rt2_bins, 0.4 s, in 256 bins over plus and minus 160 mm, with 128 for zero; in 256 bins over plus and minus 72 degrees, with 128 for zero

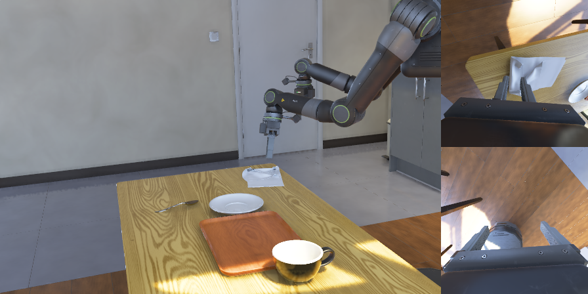R 596 -203 884, 0 0 -100, 0 -100 0, 110. L 575 199 810, -1 32 -95, -49 82 29, 25. Camera -158 1711 1271, 51 -82 -24, -86 -52 -6

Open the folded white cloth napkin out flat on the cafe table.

0 128 129 128 128 128 128 0 137 168 141 107 121 185 117
